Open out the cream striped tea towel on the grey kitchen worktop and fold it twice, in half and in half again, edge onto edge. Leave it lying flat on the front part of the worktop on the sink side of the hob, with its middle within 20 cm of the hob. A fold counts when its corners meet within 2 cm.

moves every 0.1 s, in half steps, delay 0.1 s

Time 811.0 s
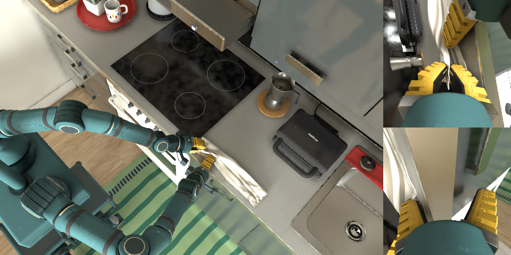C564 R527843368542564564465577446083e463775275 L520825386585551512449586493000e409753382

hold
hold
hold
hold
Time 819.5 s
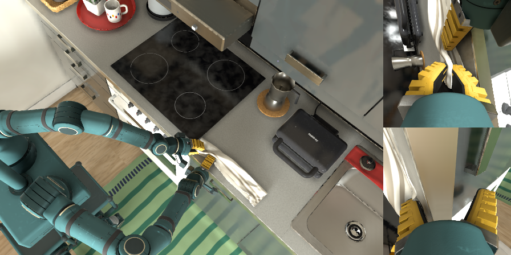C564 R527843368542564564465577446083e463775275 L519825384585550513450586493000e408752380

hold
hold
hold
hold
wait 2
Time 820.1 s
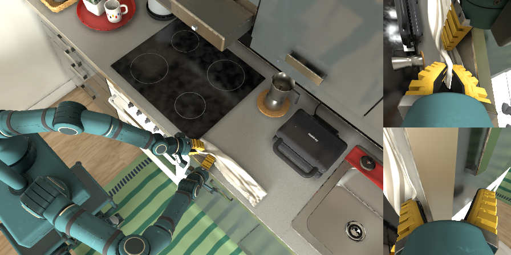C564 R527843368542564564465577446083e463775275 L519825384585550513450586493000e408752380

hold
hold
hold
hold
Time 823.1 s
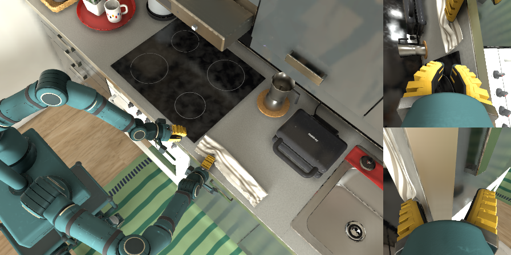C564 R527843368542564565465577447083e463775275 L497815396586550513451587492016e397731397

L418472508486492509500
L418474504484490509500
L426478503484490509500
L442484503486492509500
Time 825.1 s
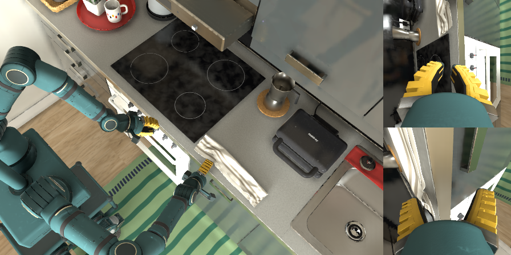C564 R523837360543563564465577447077e458767270 L471806398580559513446580474016e379713404

R514460453505504496500
R515460456506504497500
R512466461506504497500
R509476471
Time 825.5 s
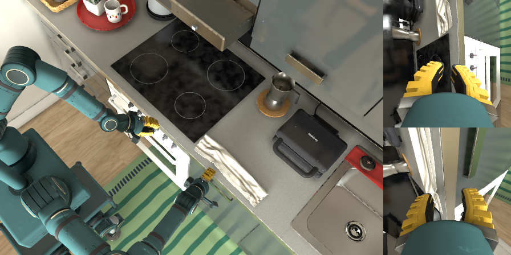C564 R526828351546560565465580451052e452766262 L471806398580559513446580474016e379713404

R505488487
hold
hold
hold
R515502490499504502521
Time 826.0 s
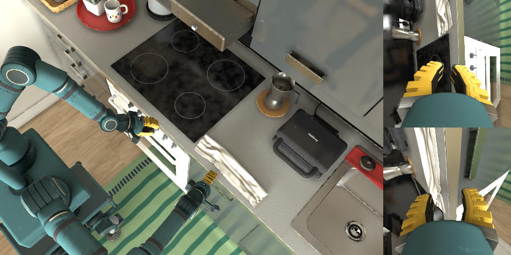C564 R527826348547559565465581452052e449768259 L471806398580559513446580474016e379713404

R531502480495510504500
R554504468492514507500
R573504457490518510500
R584506450489522512500
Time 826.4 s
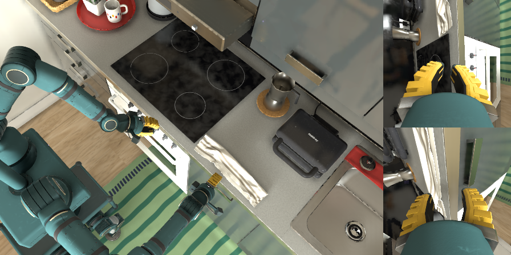C564 R533826344549562561461578452058e450768260 L471806398580559513446580474016e379713404

R585504448487522511500
R582506453487520511500
R576510457488518509500
R561518471492514507500
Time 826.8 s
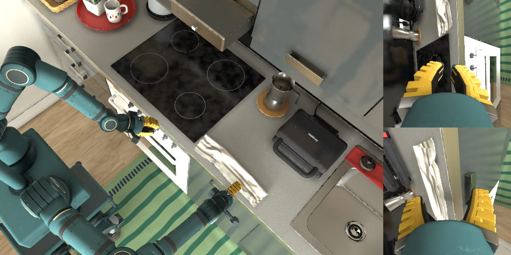C564 R550828334551571548447570453074e456771266 L471806398580559513446580474016e379713404

R548526483
R537530495497504501500
R529530497
R521526500
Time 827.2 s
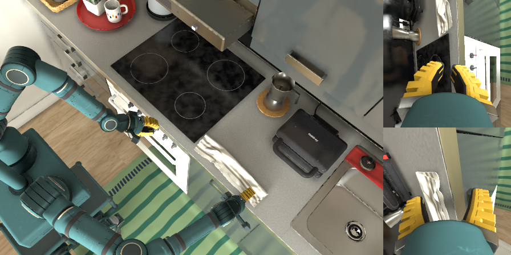C564 R561832330552574542442567453074e462777273 L471806398580559513446580474016e379713404

R511524501
R504518500
R501512498
hold
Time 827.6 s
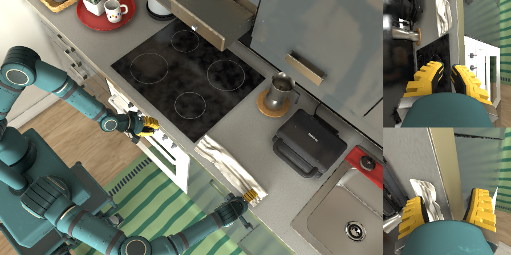C564 R564837330552575542442567453074e463782275 L471806398580559513446580474016e379713404

hold
hold
R500502500
R500506500
R500508500
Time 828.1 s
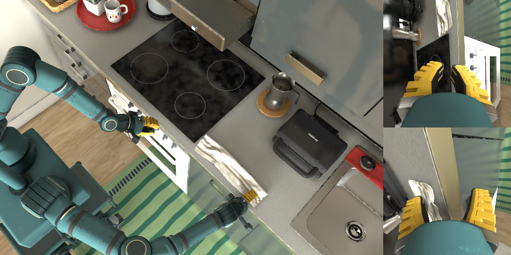C564 R564838330552574542442567453074e463782275 L471806398580559513446580474016e379713404

R502508501
R500508500
R499510502e502502501
R500510500e502500501
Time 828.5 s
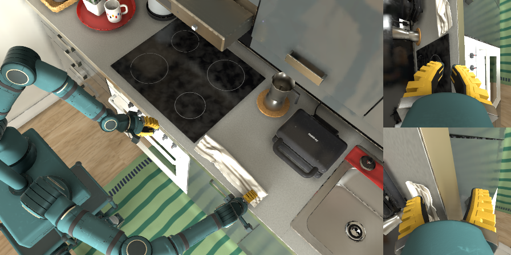C564 R564840330552574542442567453074e464783275 L471806398580559513446580474016e379713404

R500510500e502500501
R500500500500500500500
hold
hold
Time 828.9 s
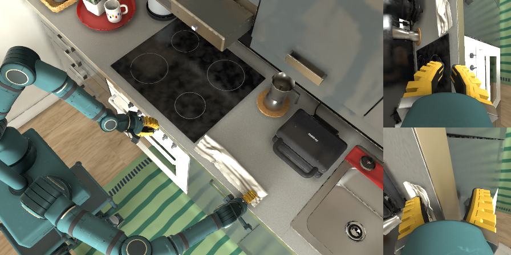C564 R564840330553574542442567454075e464783275 L471806398580559513446580474016e379713404

hold
hold
hold
R500502500
R498504499
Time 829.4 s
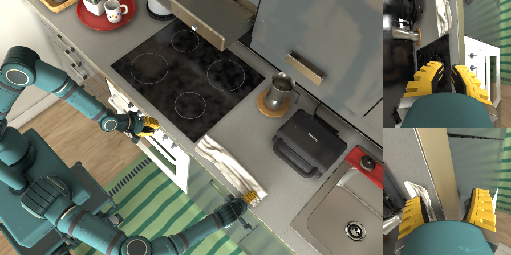C564 R564840330553574542442567454074e464783276 L471806398580559513446580474016e379713404

R494504494
R489504487
R484502480
R482502479
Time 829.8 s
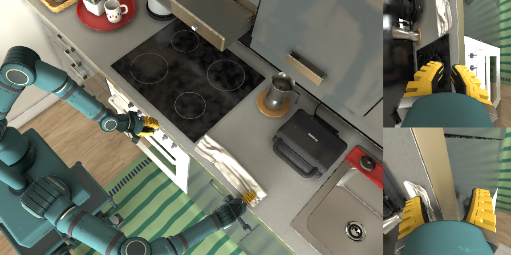C564 R563840329553574542442567454075e463783274 L471806398580559513446580474016e379713404

R482502479
R482502479
R482502479
R482502479
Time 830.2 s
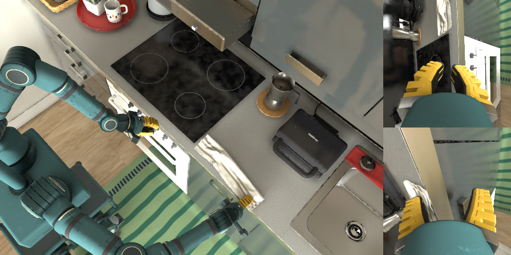C564 R559840325553574542442567454075e460781270 L471806398580559513446580474016e379713404

R484502483
R488502484
hold
hold
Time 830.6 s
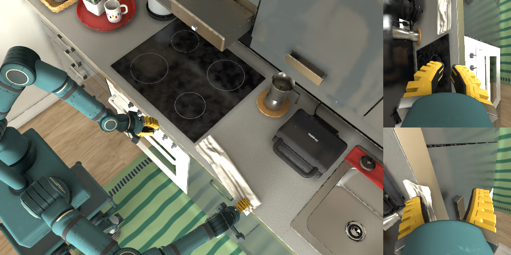C564 R556840322553574542442567454075e457780266 L471806398580559513446580474016e379713404

hold
R498496499
R497488496500500500486
R497482494502498496500
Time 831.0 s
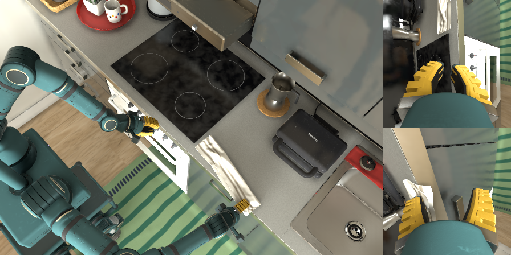C564 R555840321552574542442567454074e457780266 L471806398580559513446580474016e379713404

R496478491507498490500
R493484487514498483500
R493490483519498476476
R493492480524498472500
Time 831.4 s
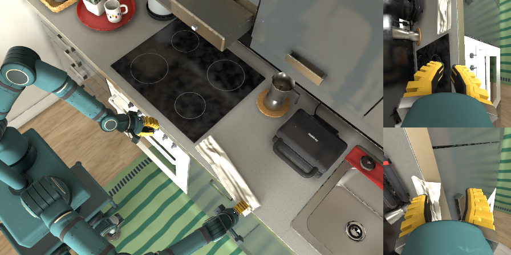C564 R554836320556569546447573457062e453780262 L471806398580559513446580474016e379713404

R495492484524498472500
R498496487524498472500e461584475
R504498493524498472500e470584488
R506500494520498475500e477576497
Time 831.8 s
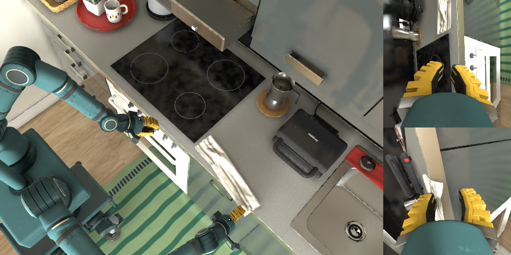C564 R553835316567549556463587469044e445794254 L471806398580559513446580474016e379713404

R504500497518498480500e486554501
R504498500514498483500e492530502
R504500500513498484500e496514503
R504502497512500486500e499508502
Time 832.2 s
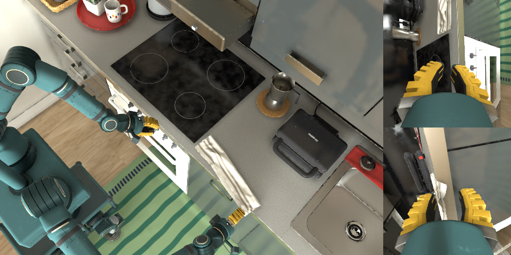C564 R554834316572530563477595481044e442805254 L471806398580559513446580474016e379713404

R505500496507500490500e502500501
R501498498503500495500
R500498500
hold
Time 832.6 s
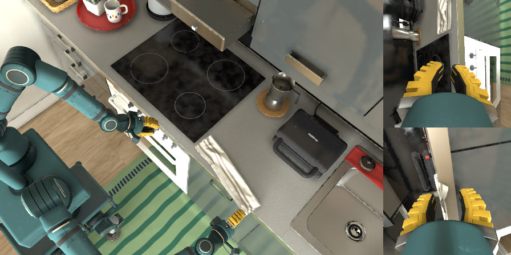C564 R555835315574522564484598486044e442806254 L471806398580559513446580474016e379713404

R500500500500500500486
R503498499
R504494497
R507490495501500498500
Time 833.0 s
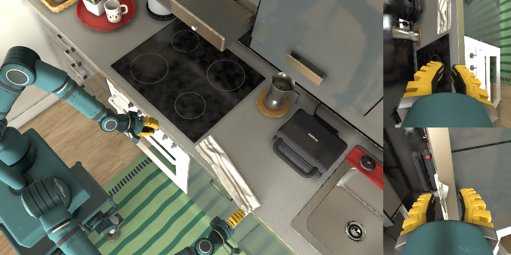C564 R555835315574521564484598486044e442806254 L471806398580559513446580474016e379713404

R511486492
R512486491
R513484493501500498500
R508490498
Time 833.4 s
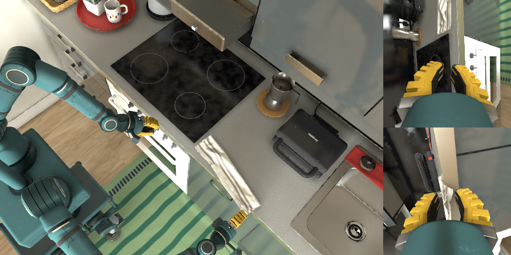C564 R557832313574520564485598486032e443805255 L471806398580559513446580474016e379713404

R506496501
R504500502
R504500502
R502500501
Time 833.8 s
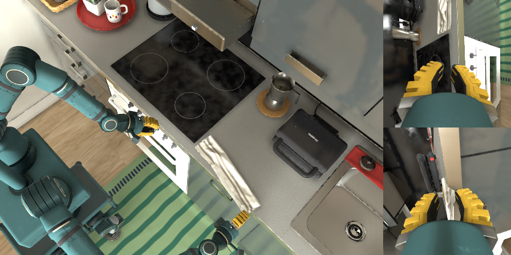C564 R559831313574520564486598487032e444805255 L471806398580559513446580474016e379713404

hold
hold
R503500504
R505500507
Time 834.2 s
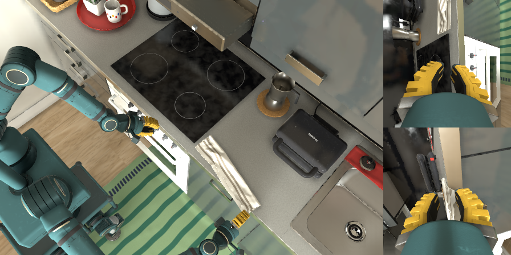C564 R559831313574520564486598487032e444805256 L471806398580559513446580474016e379713404

R508502511
R508506511
R508508511
R509508509
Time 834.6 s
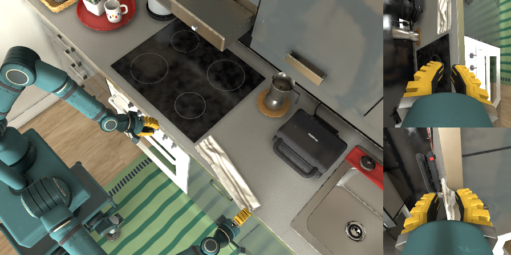C564 R560831316574520564485598487032e445806257 L471806398580559513446580474016e379713404

R509504512
R509500514
R506496510
R503492506
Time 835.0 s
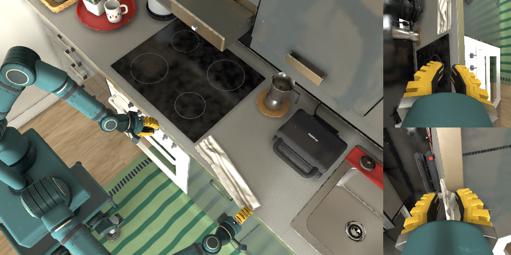C564 R562832318574520564485598487032e447806259 L471806398580559513446580474016e379713404

R501490503
R500492504
hold
hold
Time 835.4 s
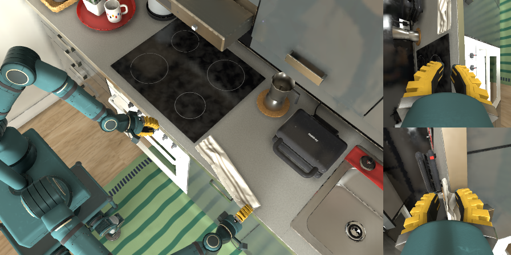C564 R562830319574520564486598487032e448805259 L471806398580559513446580474016e379713404

hold
R500504500
R500510500
R500514500
R502514501
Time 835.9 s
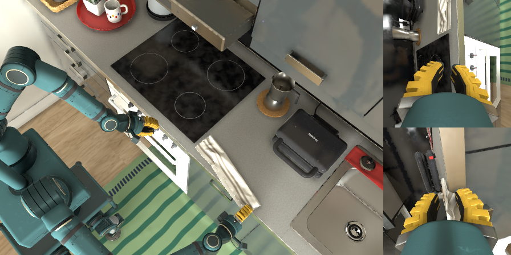C564 R562832319574520564485598487032e448806260 L471806398580559513446580474016e379713404

R502512501499500502500
R501508503
R499502502
R499498502
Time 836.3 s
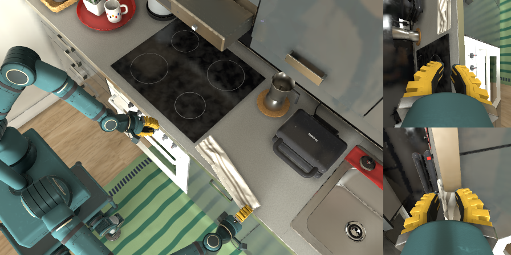C564 R562834319574520564485598486032e448807260 L471806398580559513446580474016e379713404

R499492502
R499490502501500498500
R498490499
R499492497
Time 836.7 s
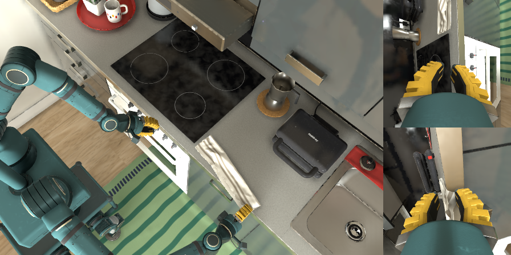C564 R562832320574520564485598487032e448806260 L471806398580559513446580474016e379713404

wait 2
R500500500
hold
R500500500500500500468
R499500497
R498500495
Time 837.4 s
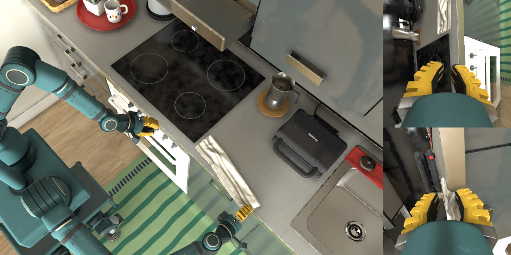C564 R562831319574520564485598487032e448806260 L471806398580559513446580474016e379713404

R498500492
R498498495
hold
R500500500
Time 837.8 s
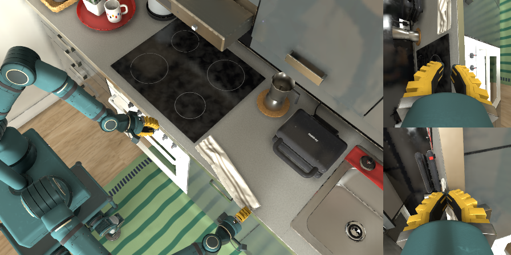C564 R562831318574520564485598487000e447806259 L471806398580559513446580474016e379713404

hold
hold
hold
hold
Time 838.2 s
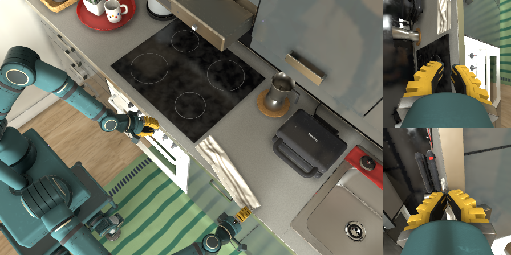C564 R562831318574520564485598487000e447806259 L471806398580559513446580474016e379713404

hold
hold
hold
hold
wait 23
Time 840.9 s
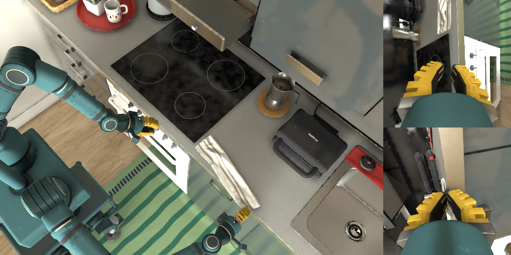C564 R562831318574520564485598487000e447806259 L471806398580559513446580474016e379713404

hold
R502498496
R501498494
R503498490
R504498488
R506498489
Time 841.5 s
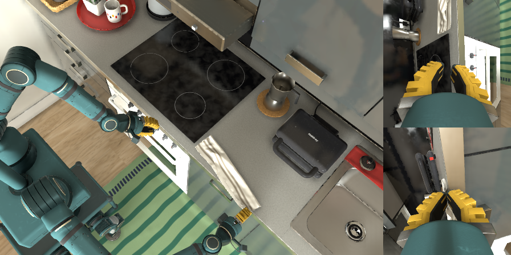C564 R562831317574520564485598487000e447806259 L471806398580559513446580474016e379713404

R506498489
R505498491
R503498490
hold
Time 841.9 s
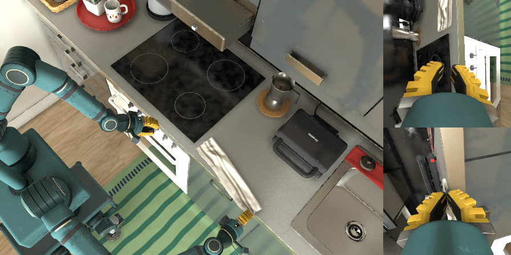C564 R563831315574520564485598487000e447806259 L471806398580559513446580474016e379713404

R501500498
hold
hold
hold
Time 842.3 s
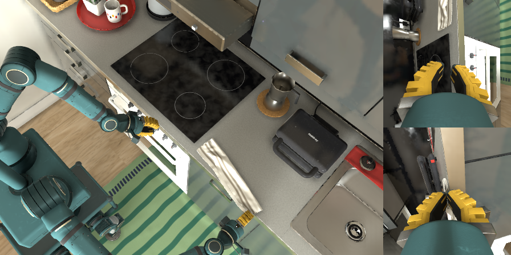C564 R563830314574520564485598487000e447806259 L471806398580559513446580474016e379713404

hold
hold
hold
hold
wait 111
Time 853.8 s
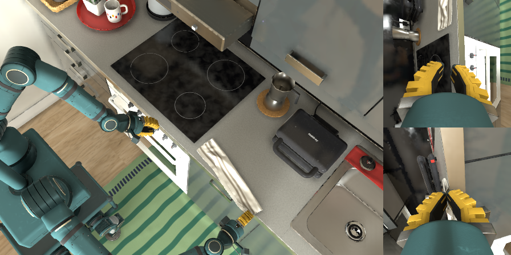C564 R563831314574520564485598487000e447806259 L471806398580559513446580474016e379713404

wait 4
L514502499493496501491
L531506496483490502500
L556512494469480504500
L573514491459474505500
L583516490452470506500
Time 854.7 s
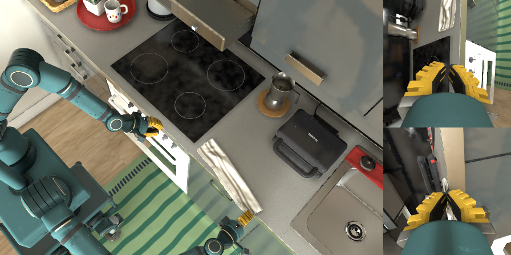C564 R563831314574520564485598487000e447806259 L477808397578561511447576462006e383716403

L584516491452470506500
L584516491452470504500
L587518490451470503500
R500498500 L587520490450470505500e556572396
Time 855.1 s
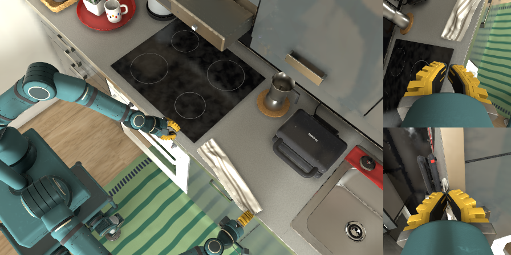C564 R563830314574520564485598487000e447806259 L495811396574567506456555429006e393725395

R502496501 L586520487454472505500
R502490501 L585522485459472505500
R503486504 L583532485460472506500
R503482504e503494499 L578536485464472508500
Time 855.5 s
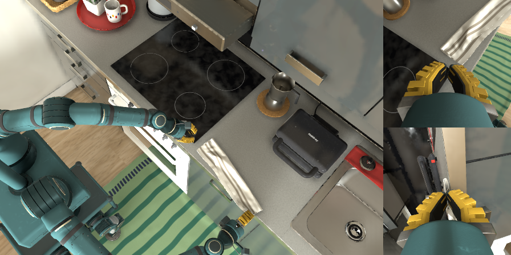C564 R564830314574520564485598487000e448805259 L512816393571570498472526408006e404743377

R504484502 L571538486469476506500
R502488501 L554536488478482504500
Re497506501 L537530495487490502500
L522522498495496502500
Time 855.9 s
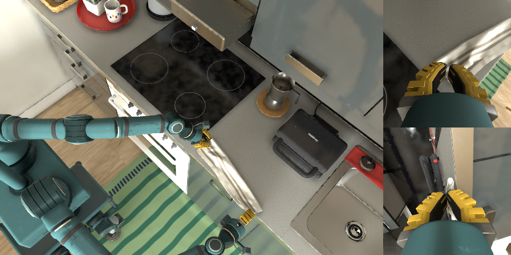C564 R564826315574520564485598487000e448803259 L527823390568573493487503401006e413769378

L510516499
L504510500
R500498500 L502502501
hold
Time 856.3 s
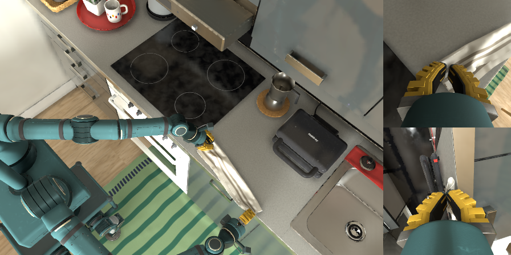C564 R564826315574520564485598487000e448805259 L530827390567574493489501401006e414778382

hold
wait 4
L500504500
L500506500
L500508500
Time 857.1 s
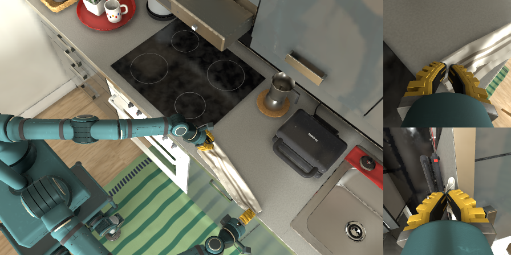C564 R564826315574520564485598487000e448804259 L530827390568573493489501401006e414778382

L502508501
L500508500
L500508500
L500506500
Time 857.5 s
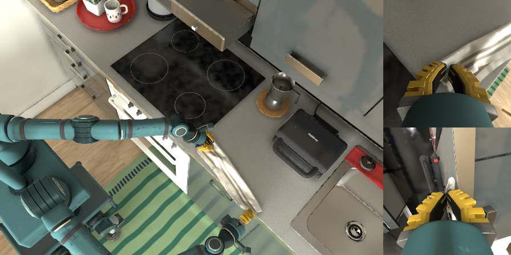C564 R564826315574520564485598487000e448805259 L530828390568573493489501401006e414779383

L500508500
L500500500
L500500500500500500500
hold
